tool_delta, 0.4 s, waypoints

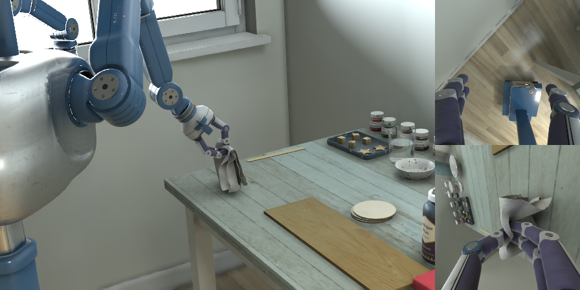R -30 632 1724, 58 76 29, -68 65 -34, 0, tips 0 -4 145, 12 11 144, -12 8 147. L -484 572 2032, 0 100 0, 95 0 -31, 126, tips 0 75 145, 12 -74 147, -12 -74 147. Camera 759, -3 34 94, 100 8 0

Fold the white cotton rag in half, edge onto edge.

R500488489500500500500t500519488i500492497m500479490 L500500500500500500500
